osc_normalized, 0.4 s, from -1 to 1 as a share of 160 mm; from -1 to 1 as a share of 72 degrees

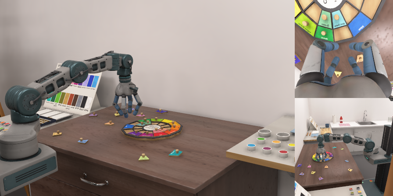R 731 28 915, 4 0 -100, -41 91 -2, 48, tips 0 -34 157, 34 0 157, 0 33 157, -33 0 157. Base. Camera -853 -1314 1508, 77 59 -25, 60 -80 -5

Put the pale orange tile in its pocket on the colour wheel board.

[-0.230, 0.407, -0.030, 0.002, 0.023, 0.190, 0.38, 0.000, 0.000, 0.000, 0.000, 0.000, 0.000, 0.000, 0.000, 0.000, 0.000, 0.000, 0.000, 0.000, 0.000, 0.000]
